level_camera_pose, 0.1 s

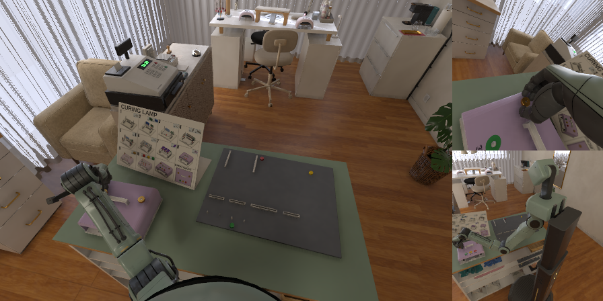R -469 706 467, -1 100 3, -44 -3 90, 25, tips 19 34 148, 31 78 150, 8 79 150, -13 51 68. Base. Camera 816, 0 72 70, 100 0 0
R383677367499600503456497590025t500500500i500500500m500500500r500500500 B500500500

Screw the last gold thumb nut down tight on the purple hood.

R383677367498600502430497572026r500499500
